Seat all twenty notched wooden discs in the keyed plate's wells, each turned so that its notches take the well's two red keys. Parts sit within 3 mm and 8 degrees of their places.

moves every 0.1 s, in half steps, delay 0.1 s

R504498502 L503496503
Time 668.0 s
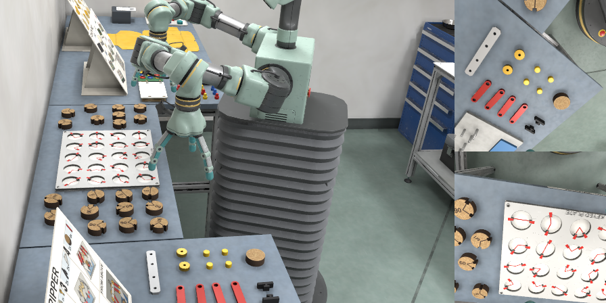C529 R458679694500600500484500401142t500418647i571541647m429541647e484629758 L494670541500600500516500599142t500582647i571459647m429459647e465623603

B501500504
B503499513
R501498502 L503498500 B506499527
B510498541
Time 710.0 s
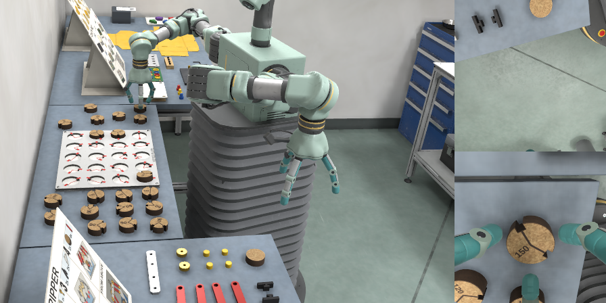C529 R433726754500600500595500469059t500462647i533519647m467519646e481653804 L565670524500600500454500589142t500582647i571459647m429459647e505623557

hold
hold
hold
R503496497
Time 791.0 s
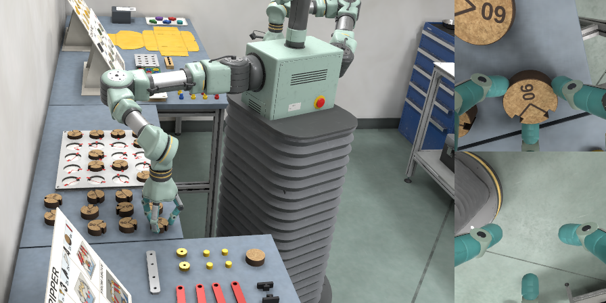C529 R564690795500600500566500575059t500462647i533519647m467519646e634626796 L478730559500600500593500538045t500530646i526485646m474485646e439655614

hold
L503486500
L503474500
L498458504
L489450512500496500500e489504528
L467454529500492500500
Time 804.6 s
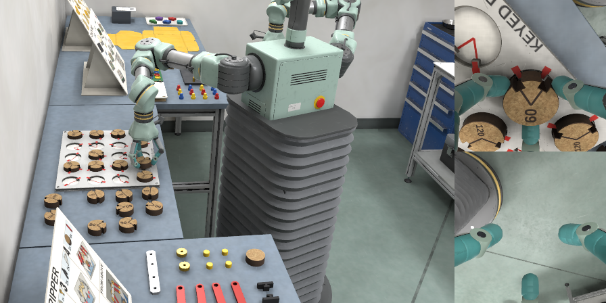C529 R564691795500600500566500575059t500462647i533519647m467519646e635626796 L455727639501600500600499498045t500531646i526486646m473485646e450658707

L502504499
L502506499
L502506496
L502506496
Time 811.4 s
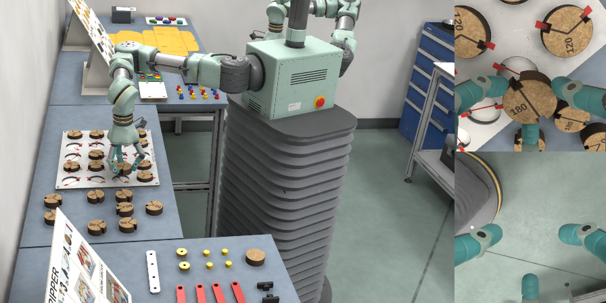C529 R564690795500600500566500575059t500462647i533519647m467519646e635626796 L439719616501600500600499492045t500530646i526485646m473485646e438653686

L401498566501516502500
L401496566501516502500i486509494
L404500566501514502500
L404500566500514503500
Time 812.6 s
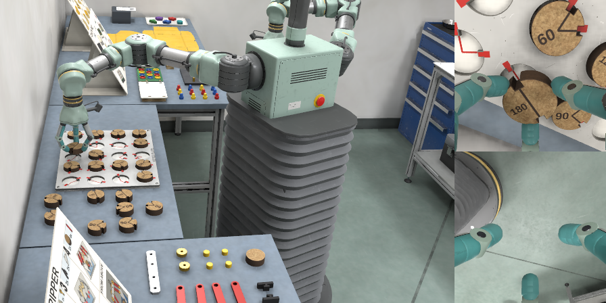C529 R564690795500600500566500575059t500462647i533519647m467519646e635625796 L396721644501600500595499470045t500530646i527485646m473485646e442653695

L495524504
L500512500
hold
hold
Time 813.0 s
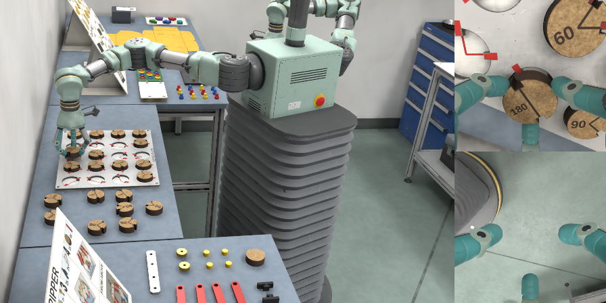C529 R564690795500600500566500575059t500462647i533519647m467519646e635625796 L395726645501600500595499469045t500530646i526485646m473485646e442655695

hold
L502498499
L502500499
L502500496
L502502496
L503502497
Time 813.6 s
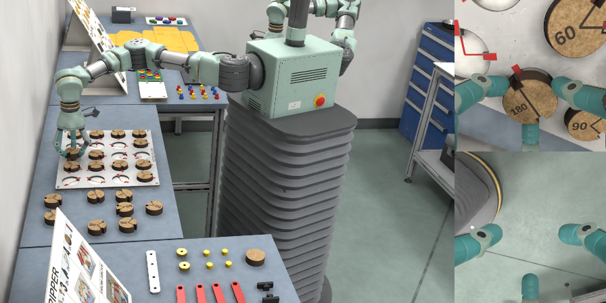C529 R564690795500600500566500575059t500462647i533519647m467519646e635625796 L395726645500600500595500469045t500530646i526485646m473485646e442655695

L502504499
L500506500i486508495m513509495
L500506500
L500506500
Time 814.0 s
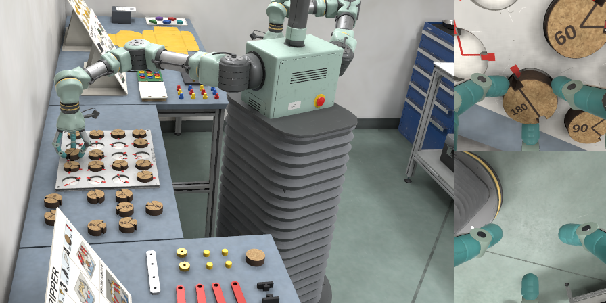C529 R564690795500600500566500575059t500462647i533519647m467519646e635625796 L395727645500600500595500469045t500530646i526485646m473485646e442656694

L502506499
L500508497
L500508497
L500506497
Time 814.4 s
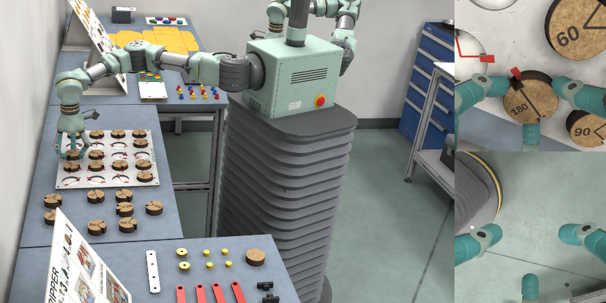C529 R564690795500600500566500575059t500462647i533519647m467519646e635625796 L395729645500600500595500469045t500531646i526486646m473486646e442657694

hold
hold
hold
L502498496t500491497i490506496m510506496
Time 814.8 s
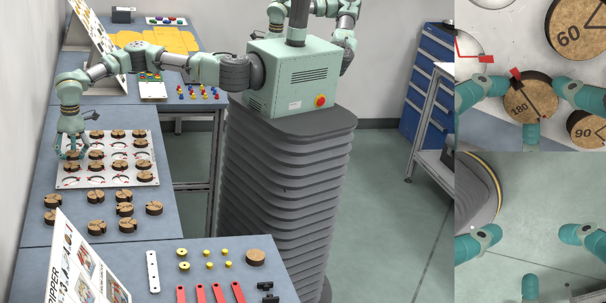C529 R564691795500600500566500575059t500462647i533519647m467519646e635625796 L395729645500600500595500469045t500531646i526486646m473486646e442657694

L502494496t500497499i496502499m504502499
L503484497t500501500i501500500m499500500
L503472497t500502500i502499500m498499500
L506456495t500503500i502498500m497499500
L510446487t500504500i503498500m497498500
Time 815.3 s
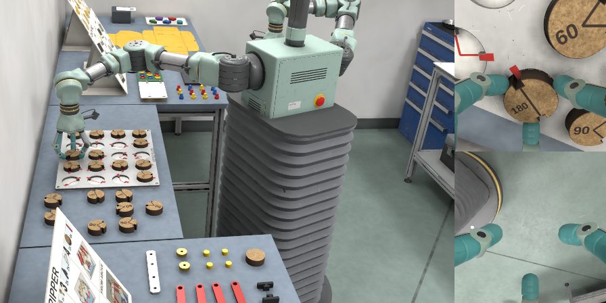C529 R564690795500600500566500575059t500462647i533519647m467519646e635625796 L395727645500600500595500469049t500533646i529485646m471485646e442655694

L521450466500504500500t500503500
L536462440500506500500t500502500i503498500m498498500
L549474416500510500500t500501500m498498500
L557482404500512500500i502498501m498498501
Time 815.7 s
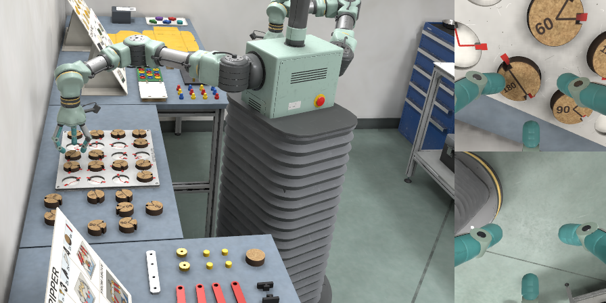C529 R564690795500600500566500575059t500462647i533519647m467519646e635625796 L398719639500600500594500467056t500537646i531483646m469483646e441651692

L560488401500512500500t500501501
L562492403500512500500
L562498403500512500500t500501500
L559502400500512500500
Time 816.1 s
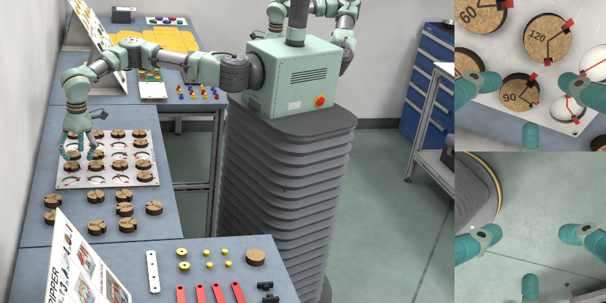C529 R564690795500600500566500575059t500462647i533519647m467519646e635625796 L408718623500600500592500461060t500538647i533481647m467481647e437653684

L559504397500512500500
L559506397500512500500
L558504398500512500500
L553506402500512500500
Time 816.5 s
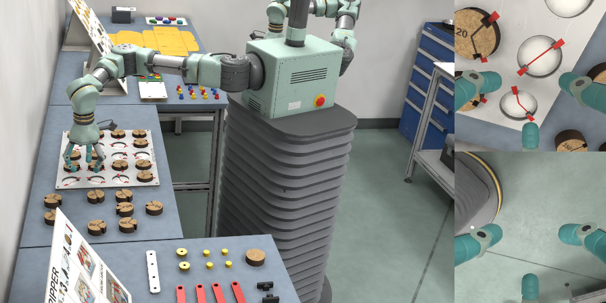C529 R564690795500600500566500575059t500462647i533519647m467519646e635625796 L417719606500600500589500454060t500538646i533481647m467481647e434656671

L548506412500512500500
L543510424498510501500
L534516442498508501500
L526520457
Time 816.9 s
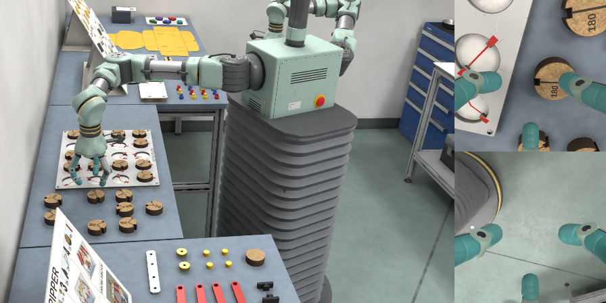C529 R564690795500600500566500575059t500462647i533519647m467519646e635625796 L425721592500600500586500449060t500538646i533481647m467481647e432659660

L515524474
L505522488500502500500
hold
L502506499
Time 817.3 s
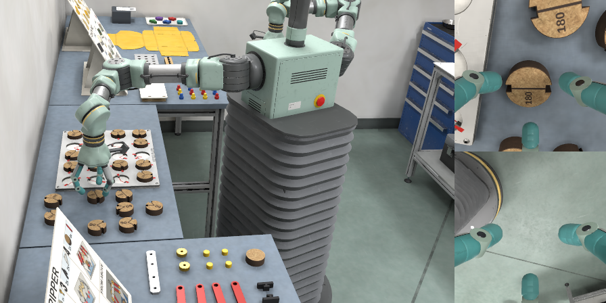C529 R564690795500600500566500575059t500462647i533519647m467519646e635625796 L427725588500600500585500447060t500538646i533481647m467481647e432661657

L503500500
hold
hold
L501502502
L503506503
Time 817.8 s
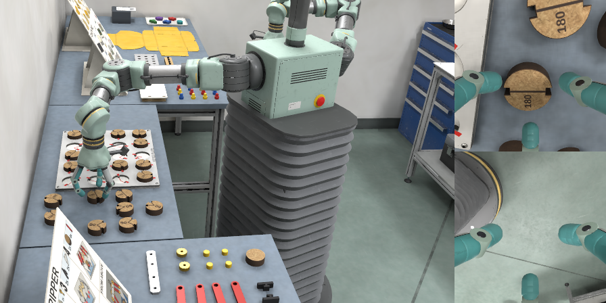C529 R564690795500600500566500575059t500462647i533519647m467519646e635625796 L427726588500600500585500447060t500538646i533481647m467481647e432661657

L503514503
L503516503
L503516500
L501514502
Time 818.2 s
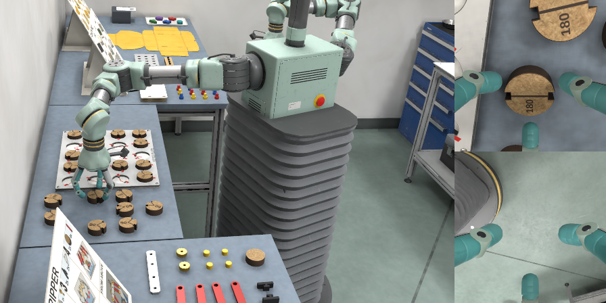C529 R564690795500600500566500575059t500462647i533519647m467519646e635625796 L427728589500600500585500447060t500538646i533481647m467481647e432663657

L503508500
L503504500
hold
hold
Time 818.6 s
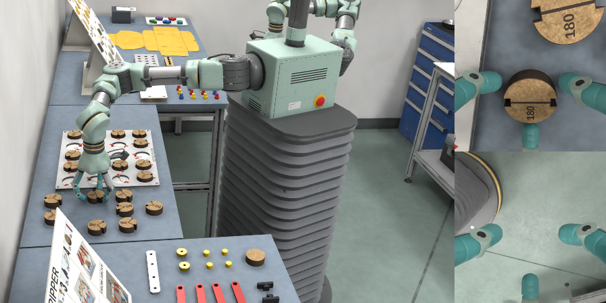C529 R564690795500600500566500575059t500462647i533519647m467519646e635625796 L427730589500600500585500447060t500538646i533481647m467481647e432664657

hold
Lt500492500i492504500m508504500
Lt500489500i489506500m511506500
Lt500489500
Lt500497499i495503498m505503498
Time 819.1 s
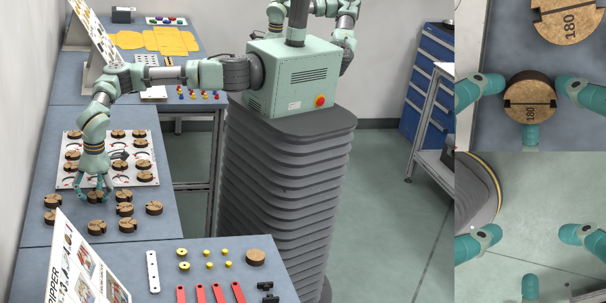C529 R564690795500600500566500575059t500462647i533519647m467519646e635625796 L427730589500600500585500447047t500531647i527484647m473484647e432664657

Lt500493497i489506495m510506495
Lt500488495i483510492m517510492
hold
hold
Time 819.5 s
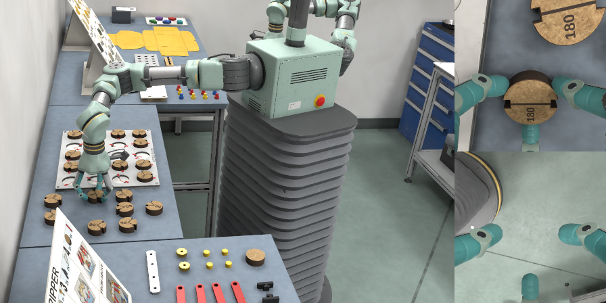C529 R564690795500600500566500575059t500462647i533519647m467519646e635625796 L427730589500600500585500447045t500531646i526485646m473485646e432664657

L503486500i485509494
L503474500
L503456503500496500500
L499446508500492500500
L497448521500480500500
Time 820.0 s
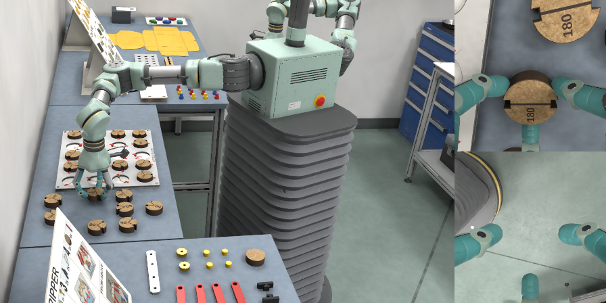C529 R564690795500600500566500575059t500462647i533519647m467519646e635625796 L427726589500600500585500448045t500531646i526485646m474485646e432661658

L494458534500470500500
L494470545500460500500
L492478549500456500500
L490486550500454500500
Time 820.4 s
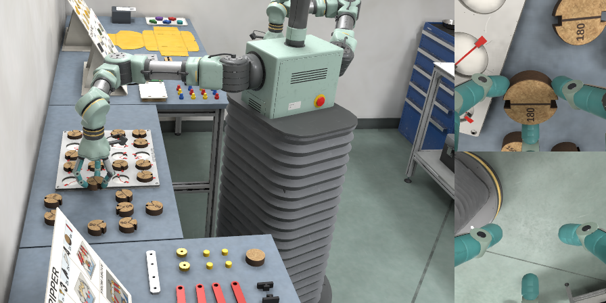C529 R564690795500600500566500575059t500462647i533519647m467519646e635625796 L426720594500600500593500463045t500531646i526485646m474485646e432656664

L489490549500454500500
L489494549500454500500
L491496547500454500500
L492500546500454500500
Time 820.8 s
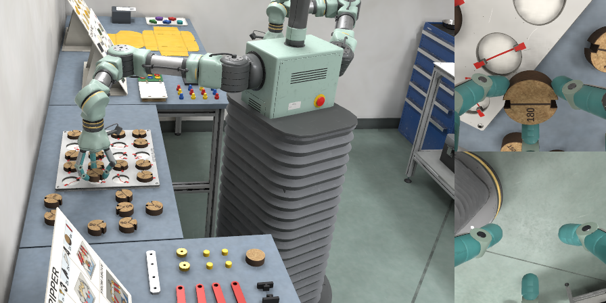C529 R564690795500600500566500575059t500462647i533519647m467519646e635625796 L423719603500600500599500488045t500531646i526485646m474485646e433652672

L492504543500458500500
L493510538500462500500
L493516532500466500500
L497526524501476502500
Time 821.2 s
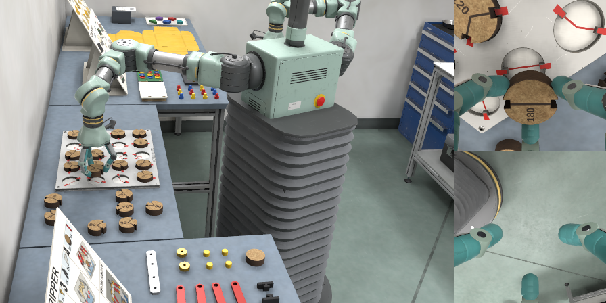C529 R564690795500600500566500575059t500462647i533519647m467519646e635625796 L422720610500600500599500512045t500531646i526485646m474485646e435650677

L497532515501484502500
L500528506
L501520502
L502510499
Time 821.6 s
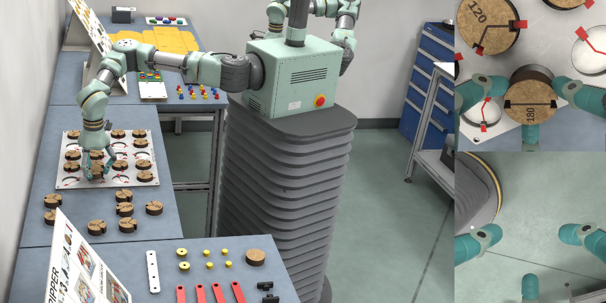C529 R564690795500600500566500575059t500462647i533519647m467519646e635625796 L421725612500600500598500521045t500531646i526485646m474485646e435652679

hold
hold
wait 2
L506498498
L509498498500498500500
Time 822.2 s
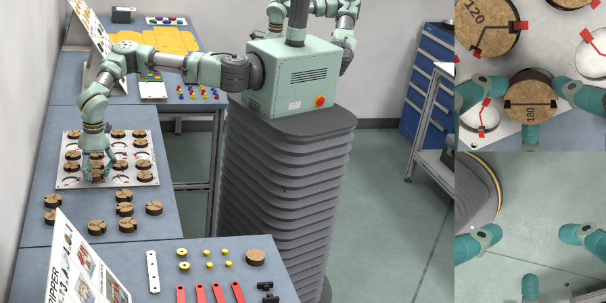C529 R564690795500600500566500575059t500462647i533519647m467519646e635625796 L421726612500600500598500521045t500531646i526485646m474485646e435653678

L509500498
L507502499
L504504499
L504504499
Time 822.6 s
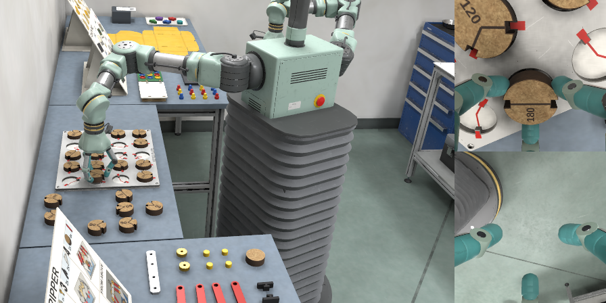C529 R564690795500600500566500575059t500462647i533519647m467519646e635625796 L422727612500600500598500522045t500531646i526485646m474485646e435653678

L503504497
L503504497
L503506500
L503506500
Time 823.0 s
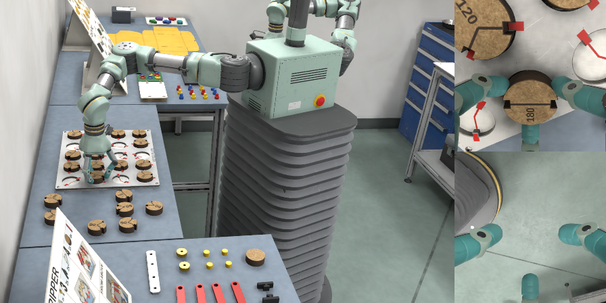C529 R564690795500600500566500575059t500462647i533519647m467519646e635625796 L422728612500600500598500522045t500530646i526485646m474485646e435654678

L503506500
hold
hold
hold
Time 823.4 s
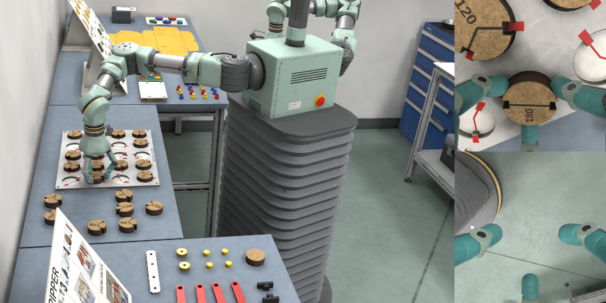C529 R564690795500600500566500575059t500462647i533519647m467519646e635625796 L422728612500600500598500522045t500530646i526485646m474484646e435654678

hold
hold
L503498500t500494498i492505497m508505497
L503494500t500499500i499500500m501500500
L504484499t500502500i501499500m499499500
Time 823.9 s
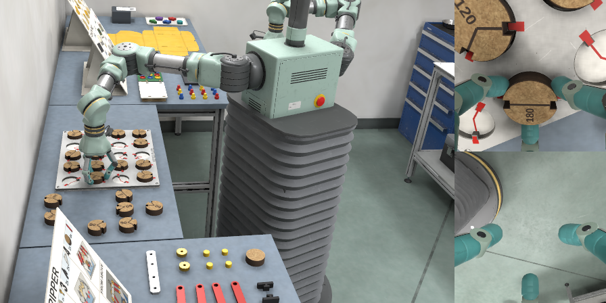C529 R564690795500600500566500575059t500462647i533519647m467519646e635625796 L422729612500600500598500522046t500531646i527484646m473484646e435654678

L504472499t500503500i502499500m498499500
L505456493t500504500i503499500m497499500
L509446482t500505500i505498500m495498500
L515452453500502500500m496498500
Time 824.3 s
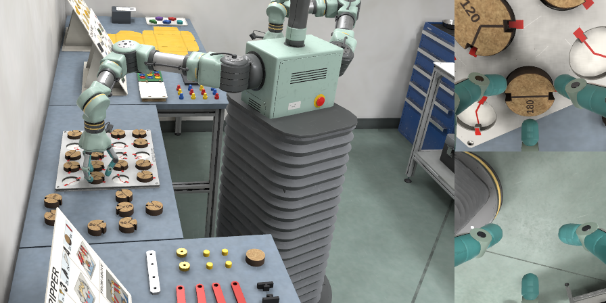C529 R564690795500600500566500575059t500462647i533519647m467519646e635625796 L422723611500600500598500522054t500535646i530483647m470483647e435651678

L523464422
L525478397i501499500e480506412
L528486382500502500500
L528490376500504500500
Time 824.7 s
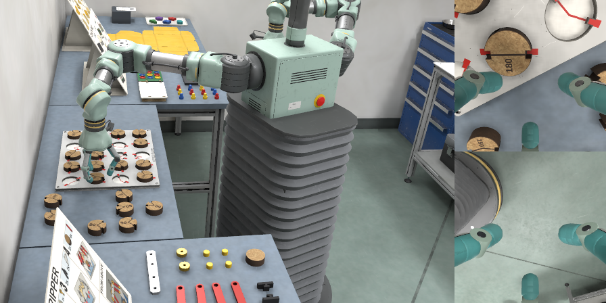C529 R564691795500600500566500575059t500462647i533519647m467519646e635626796 L426719597500600500598500521059t500537646i533481647m467481647e432650665

L531492376
L532496381500504500500t500501500
L534500382
L534504382
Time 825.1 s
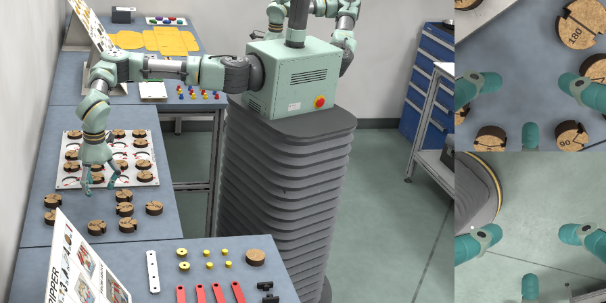C529 R564690795500600500566500575059t500462647i533519647m467519646e635626796 L430718577501600500598499519060t500538646i533481647m467481647e431651646

L534506382498502501500
L530508390
L526512404498504501500
L519516423
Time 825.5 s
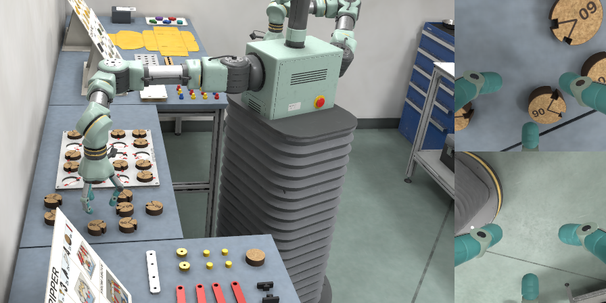C529 R564690795500600500566500575059t500462647i533519647m467519646e635626796 L435720559500600500598500518060t500538646i533481647m467481647e434653628

L514520443
L508520467
L504520483
hold
